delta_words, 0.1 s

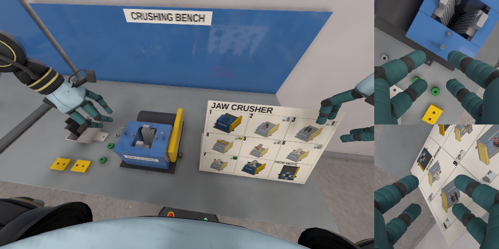R 355 232 174, 1 100 0, -42 0 91, 36, tips 19 -26 131, 19 26 131, -19 26 131, -19 -26 131. L -267 303 260, 32 94 9, 38 -4 -92, 22, tips 18 19 131, 19 -19 131, -19 -18 131, -19 19 131. Camera 546, 0 79 61, 100 0 0

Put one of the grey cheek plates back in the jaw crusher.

R right 0 open 1t500500501i500500500m500500500r500501500 L left 32 away 13 tipnear 2 ccw 9 tipleft 7 open 1t500500500i500500500m500499500r500500500
